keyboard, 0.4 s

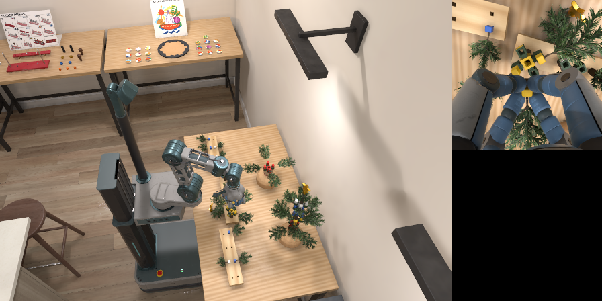R 27 1480 865, 0 100 -1, 36 1 93, 13, tips 0 -14 157, 15 0 156, 0 18 157, -17 0 157. Base. Camera 1665, -1 77 63, 100 1 0

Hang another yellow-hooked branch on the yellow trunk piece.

> d7 f26 w13 q23 x12 index -1 1 -1 ring 0 1 -1
